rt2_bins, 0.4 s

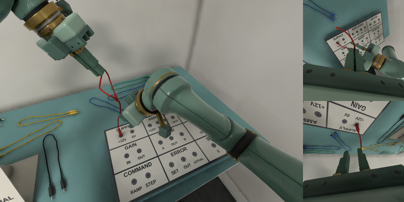R 480 35 186, 40 48 -78, -77 64 0, 21. L 521 93 330, 5 -47 -88, -34 -84 42, 2. Base. Head -7 45. Camera 200 -10 525, 70 -9 -71, -12 -99 0

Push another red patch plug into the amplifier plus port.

0 165 125 163 126 129 144 206 128 128 128 128 128 128 255 128 128 128 128 128
